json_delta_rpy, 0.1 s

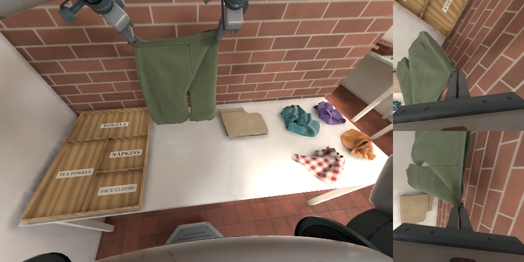R 761 -170 1374, 69 0 -72, 72 0 69, 4. L 763 170 1373, 69 -6 -72, 56 67 49, 3. Base. Head -7 51. Camera 133 -8 1566, 63 -7 -78, -11 -99 0

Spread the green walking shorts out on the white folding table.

{"right": {"position": {"x": 10.7, "y": 1.8, "z": -2.5}, "rotation": {"roll": -0.3, "pitch": -0.6, "yaw": 0.0}, "grip": 0.05}, "left": {"position": {"x": 11.3, "y": 1.7, "z": -1.9}, "rotation": {"roll": 0.1, "pitch": -0.9, "yaw": 0.1}}}
